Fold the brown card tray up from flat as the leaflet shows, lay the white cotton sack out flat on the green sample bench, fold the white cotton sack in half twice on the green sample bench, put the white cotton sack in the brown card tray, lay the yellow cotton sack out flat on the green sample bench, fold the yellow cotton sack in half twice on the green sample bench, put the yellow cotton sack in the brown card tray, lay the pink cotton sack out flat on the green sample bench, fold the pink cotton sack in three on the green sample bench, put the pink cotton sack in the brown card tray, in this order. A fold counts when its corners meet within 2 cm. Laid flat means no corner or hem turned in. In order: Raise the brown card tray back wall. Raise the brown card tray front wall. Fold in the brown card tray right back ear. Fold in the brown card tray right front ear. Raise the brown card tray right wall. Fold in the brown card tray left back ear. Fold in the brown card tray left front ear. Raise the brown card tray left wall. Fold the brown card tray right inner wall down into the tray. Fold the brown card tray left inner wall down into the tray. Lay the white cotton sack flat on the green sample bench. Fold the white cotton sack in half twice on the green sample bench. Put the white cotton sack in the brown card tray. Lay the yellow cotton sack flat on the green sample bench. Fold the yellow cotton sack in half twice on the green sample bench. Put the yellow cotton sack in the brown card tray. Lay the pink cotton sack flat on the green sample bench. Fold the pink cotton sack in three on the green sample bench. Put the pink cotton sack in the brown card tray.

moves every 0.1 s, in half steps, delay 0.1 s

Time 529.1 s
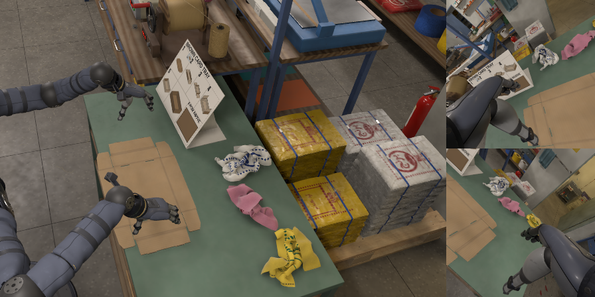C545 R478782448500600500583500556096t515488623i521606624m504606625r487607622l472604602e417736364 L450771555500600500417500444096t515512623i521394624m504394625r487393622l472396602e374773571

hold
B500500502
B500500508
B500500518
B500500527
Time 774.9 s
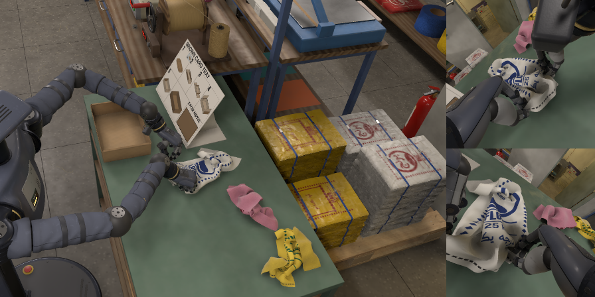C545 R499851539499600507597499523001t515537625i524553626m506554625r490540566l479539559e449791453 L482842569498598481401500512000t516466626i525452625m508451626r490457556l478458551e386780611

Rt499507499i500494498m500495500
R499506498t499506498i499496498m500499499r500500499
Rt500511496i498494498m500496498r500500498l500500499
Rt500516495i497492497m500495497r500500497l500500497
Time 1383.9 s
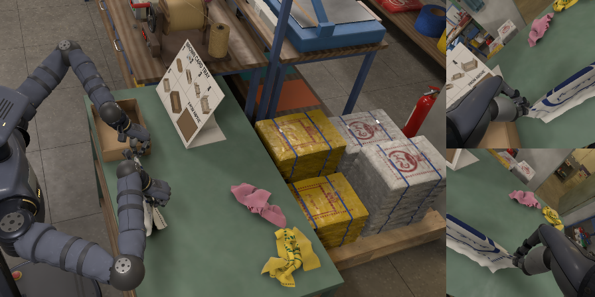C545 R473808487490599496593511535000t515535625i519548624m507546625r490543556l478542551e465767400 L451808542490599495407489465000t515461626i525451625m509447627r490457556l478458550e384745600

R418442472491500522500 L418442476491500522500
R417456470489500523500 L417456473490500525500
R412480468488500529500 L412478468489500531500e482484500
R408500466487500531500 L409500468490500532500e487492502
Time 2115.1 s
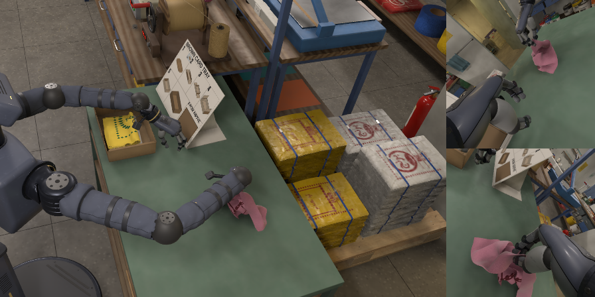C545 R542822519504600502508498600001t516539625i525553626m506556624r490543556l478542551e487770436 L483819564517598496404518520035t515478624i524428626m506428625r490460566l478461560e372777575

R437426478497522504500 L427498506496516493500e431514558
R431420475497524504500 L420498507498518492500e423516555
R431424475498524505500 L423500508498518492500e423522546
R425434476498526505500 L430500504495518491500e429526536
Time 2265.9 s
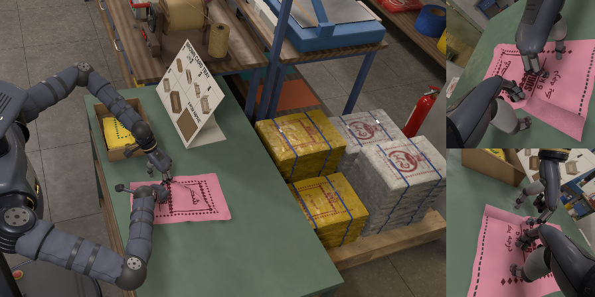C545 R470851515501600503529497596036t515522624i524572625m506572625r490540566l479540559e465791411 L471848545491599505413489548040t515480624i524425626m506425625r490459566l479461560e394770601

L493510499501500502500
L483508502
L479504504
L477500503
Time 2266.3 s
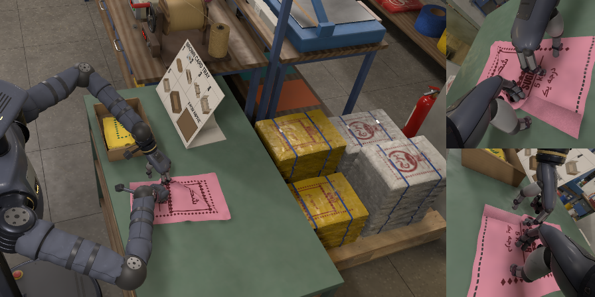C545 R470851515501600503529497596036t515521625i524572625m506572625r490540566l479540559e465791411 L469849546489599506413488548040t515480624i524425626m506425625r490459566l479461560e395771601

L475500504
Rt499497500 L475500504
L475500504
L477502503e486494512
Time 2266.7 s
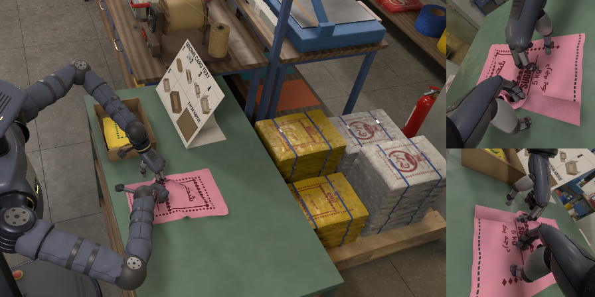C545 R470851515501600503529497596036t515521624i524572625m506572625r490540566l479540559e465791411 L463849546489599506413488548040t515480624i524425626m506425625r490459566l479461560e391771604

L476502501e486492507
L476500501
Rt500497501 L476500501
L476502501
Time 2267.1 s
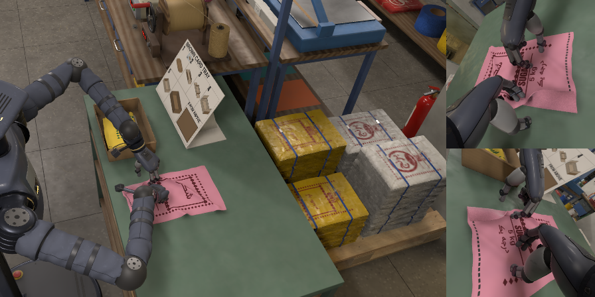C545 R470851515501600503529497596036t515521624i524572625m506572625r490540566l479540559e465791411 L458849547489599506413488548040t515480624i524425626m506425625r490459566l479461560e387769606

L478502500
L482500500
L487500500
hold
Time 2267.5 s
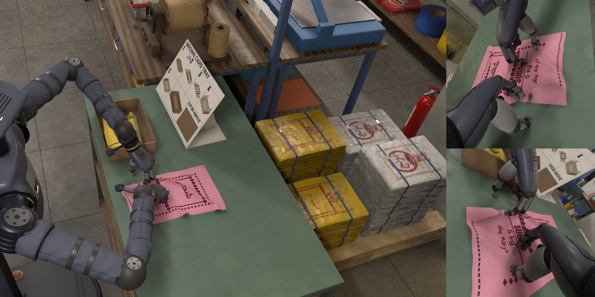C545 R470851515501600503529497596036t515521624i524572625m506572625r490540566l479540559e465791411 L453849547489599506413488548040t515480624i524425626m506425625r490459566l479461560e384770608

L498502501
hold
hold
Li500501500
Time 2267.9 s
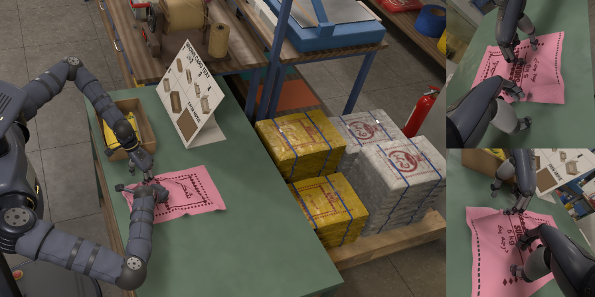C545 R470851515501600503529497596036t515521624i524572625m506572625r490540566l479540559e465791411 L453849547489599506413488548040t515480624i524425626m506425625r490459566l479461560e383770608

hold
L502498499
L503490501
L503480496
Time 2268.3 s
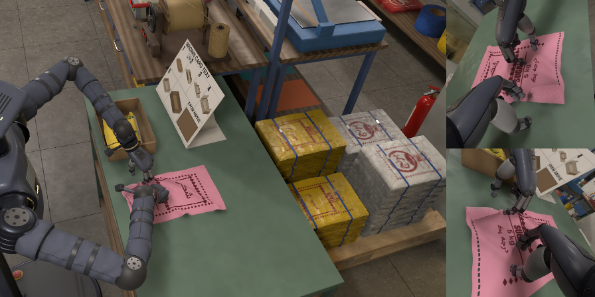C545 R470851515501600503529497596036t515521624i524572625m506572625r490540566l479540559e465791411 L453849547489599506413488548040t515480624i524426626m506425625r490459566l479461560e383770608

L498474483501508502500
L493474463504518503500
L482482438505530506500
L474494423506534508500e549486473
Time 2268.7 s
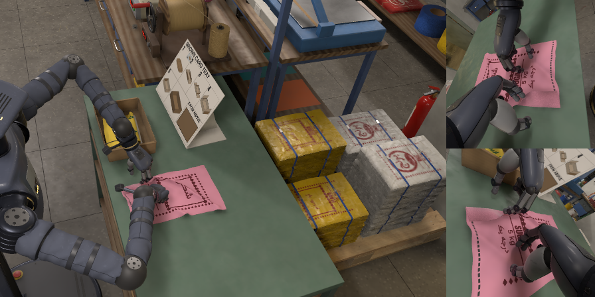C545 R470851515501600503529497596036t515521625i524572625m506572625r490540566l479540559e465791411 L451844542488599509418486556040t515480624i524426626m506425625r490459566l479461560e385767607

R501512497 L482506442504526507500e540492477
Rt500497500 L487516466502514504500e524504486
L492524484e511512495
L494524496e505508497
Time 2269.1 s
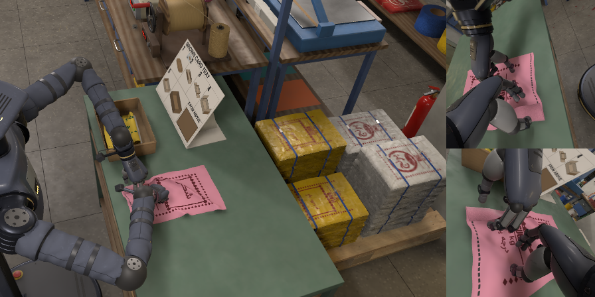C545 R470851515501600503529497596036t515522624i524572625m506572625r490540566l479540559e465791411 L447845531486598514429481568040t515480624i524426626m506425625r490459566l479461560e393766602

R501510497 L496518505e498508501
Rt501497501 L494512510
L491506518
L491500522
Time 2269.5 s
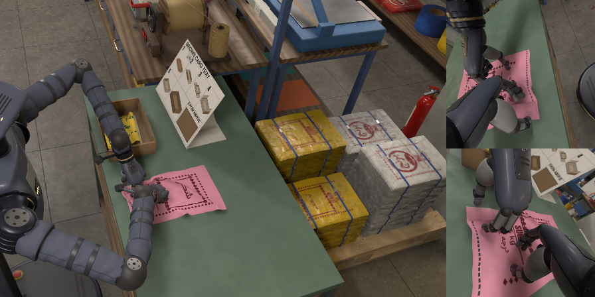C545 R470851515501600503529497596036t515521624i524572625m506572625r490540566l479540559e465791411 L445849531486598514429481568040t515480624i524426626m506425625r490459566l479461560e392768603

L490500525
L490500525
L489500523
L489502523
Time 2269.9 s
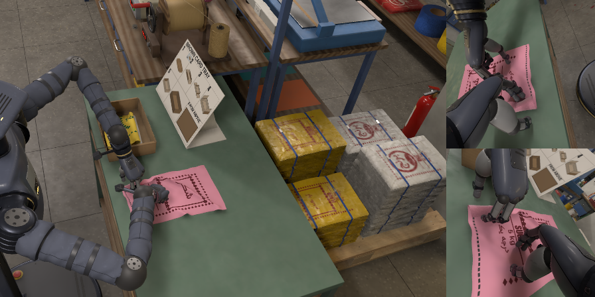C545 R470851515501600503529497596036t515521624i524572625m506572625r490540566l479540559e465791411 L443849537487598513429481568040t515480624i524426626m506425625r490459566l479461560e387768606

L489502523
L489500523
L491500522
L492500524
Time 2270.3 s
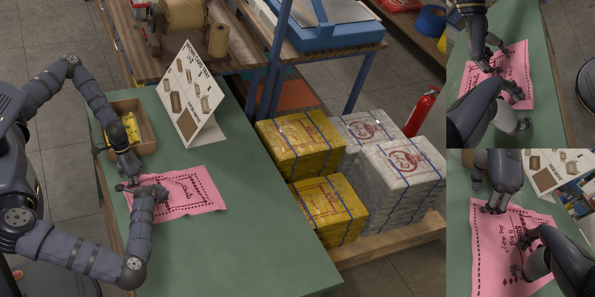C545 R470851515501600503529497596036t515521624i524572625m506572625r490540566l479540559e465791411 L441849542486598513429481568040t515480624i524426626m506425625r490459566l479461560e382768608

L490500525e476494510
L490500525e476490510
L491500522
L491498522
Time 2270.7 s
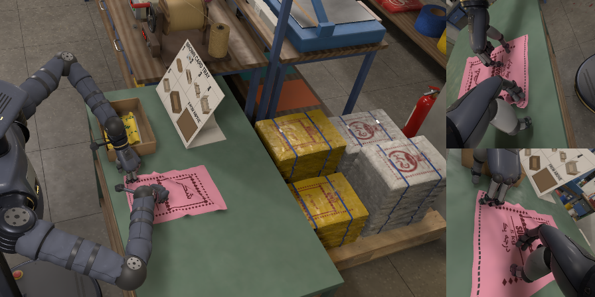C545 R470851515501600503529497596036t515521624i524572625m506572625r490540566l479540559e465791411 L438849548487598513429481568040t515480624i524426626m506425625r490459566l479461560e377767610

L491490522
L495482521
L498472519
L500466518
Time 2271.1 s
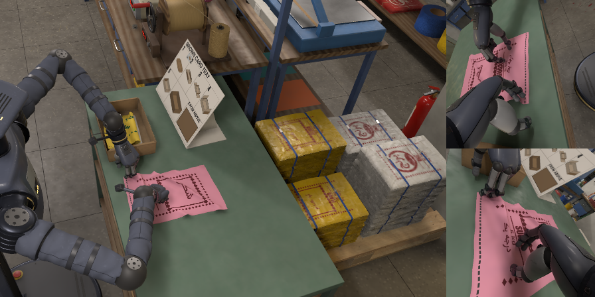C545 R470851515501600503529497596036t515521624i524572625m506572625r490540566l479540559e465791411 L437847552486598513429481568040t515480624i524426626m506425625r490459566l479461560e372766612

L500470513
Rt500496501 L502480508
L500490504
L501498502
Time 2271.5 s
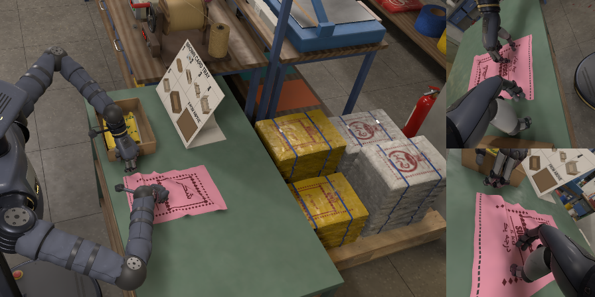C545 R470851515501600503529497596036t515521624i524572625m506572625r490540566l479540559e465791411 L437840555487598513429481568040t515480624i524426626m506425625r490459566l479461560e368764613

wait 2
R501510497
hold
L503502501
hold
R501508497
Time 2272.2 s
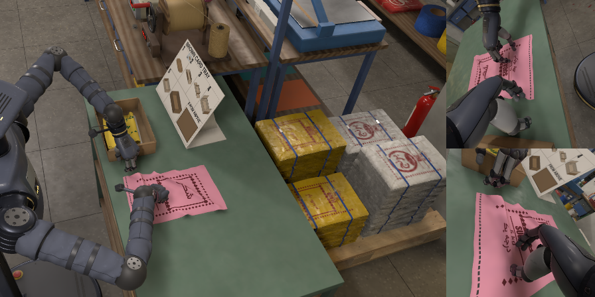C545 R470851515501600503529497596036t515521625i524572625m506572625r490540566l479540559e465791411 L437840555486598514429481568040t515480624i524426626m506425625r490459566l479461560e368764613

hold
Rt501496500
hold
L502502495500494500500
R501510497t500497500 L504506487499484498500
L505512475496470497500
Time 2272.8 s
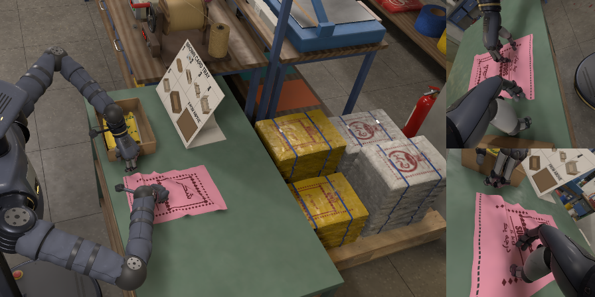C545 R470851515501600503529497596037t515521624i524572625m506572625r490540566l479540559e465791411 L437840555486598513428481567040t515480624i524426626m506425625r490459566l479461560e368764613

L508518467496460497500
L509520469499462498500e529510492
L506520477499472498500e525510492
Rt500500501i500499500m500499500 L502522486499484498500e515514495
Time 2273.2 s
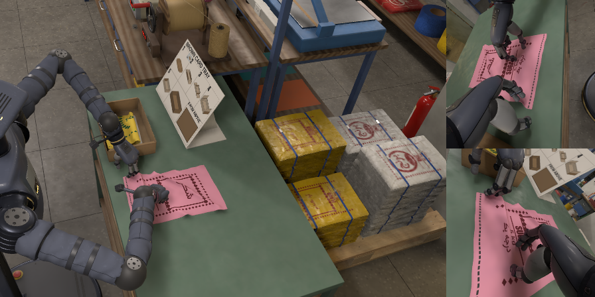C545 R470851515501600503529497596037t515521624i524572625m506572625r490540566l479540559e465791411 L438843549485599508415483549040t515480624i524426626m506425625r490459566l479461560e373766612

Rt500507499i499496499m500496499r500500498l500500499 L499524494e506516499
Rt501513498i499493499m500493498r500500497l500500497 L499522498e504508500
L502516499
Rt500495501i500504501m500504501r500500499l501500500 L499510498
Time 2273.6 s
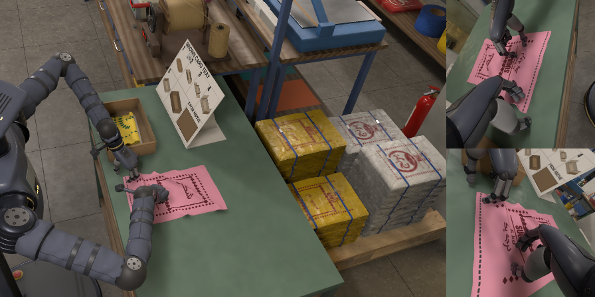C545 R470851515501600502529497596027t515526623i523568625m506568624r490540564l479540558e465791411 L438849546485599506410484540040t515480624i524426626m506425625r490459566l479461560e375768611

R500508500t499488502r500500502l500500502 L496504497
Rt499485502i501507501 L489502497i500499500
Rt499487502i501504500r500500502l500500502 L486502494
Rt499488502i500501500 L485502492
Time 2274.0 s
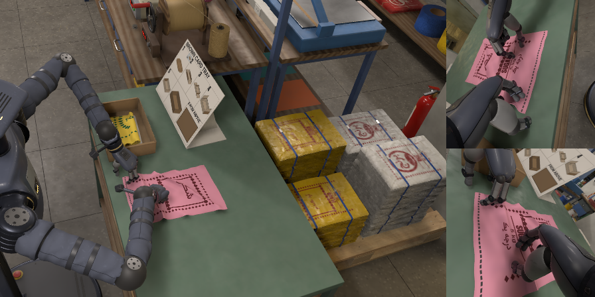C545 R470851515501600503529497596031t515526623i523572625m506572625r490540565l478540558e465791411 L437850546486599506410484540040t515480624i523426625m506426625r490459566l479461560e375769611

Rt500490502 L485502492
Ri500499500 L486500494i501499500
L487498493
L490490494
